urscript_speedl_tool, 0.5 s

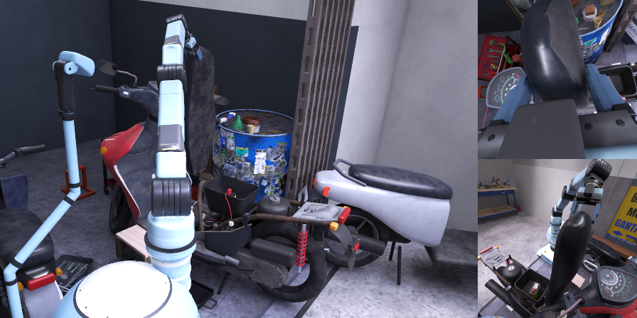R -216 340 2153, 29 72 63, 86 10 -50, 80. Camera 1674, 3 39 92, 100 -7 0

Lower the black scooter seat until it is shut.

speedl(in_tool([0.004, 0.058, -0.002, 0.07, 0.00, 0.06]), a=5)
rq_move(64)
